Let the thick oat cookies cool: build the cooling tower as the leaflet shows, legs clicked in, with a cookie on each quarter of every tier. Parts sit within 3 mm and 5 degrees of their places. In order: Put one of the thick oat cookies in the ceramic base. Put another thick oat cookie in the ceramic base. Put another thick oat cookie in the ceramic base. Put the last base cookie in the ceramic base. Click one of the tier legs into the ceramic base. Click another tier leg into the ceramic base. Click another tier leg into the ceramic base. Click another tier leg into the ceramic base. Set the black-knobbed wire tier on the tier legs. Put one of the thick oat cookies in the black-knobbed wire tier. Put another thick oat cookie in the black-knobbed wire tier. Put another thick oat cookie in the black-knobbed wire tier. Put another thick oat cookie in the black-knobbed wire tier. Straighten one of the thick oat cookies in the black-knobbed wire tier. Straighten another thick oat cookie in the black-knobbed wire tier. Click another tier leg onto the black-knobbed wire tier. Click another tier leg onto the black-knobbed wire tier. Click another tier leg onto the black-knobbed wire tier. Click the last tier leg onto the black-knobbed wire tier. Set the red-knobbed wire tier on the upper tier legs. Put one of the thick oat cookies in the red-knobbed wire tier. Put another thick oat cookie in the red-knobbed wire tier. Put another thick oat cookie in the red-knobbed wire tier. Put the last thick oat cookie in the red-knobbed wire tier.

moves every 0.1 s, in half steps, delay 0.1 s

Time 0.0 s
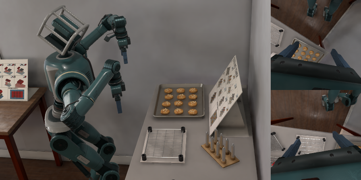C528 R455721620500600500485500599110e410698569 L463698710500600499485500599110e443664779

hold
B501499499
B502496498
B504492496
B507488494
B509485491
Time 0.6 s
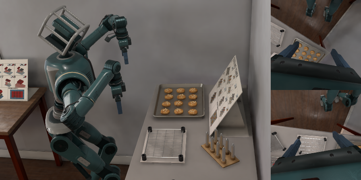C528 R456721617500600500486500599110e411698566 L466698706500600499486501599110e446664776

B511481490
B513478488
B515474486
B516471484
B518469483
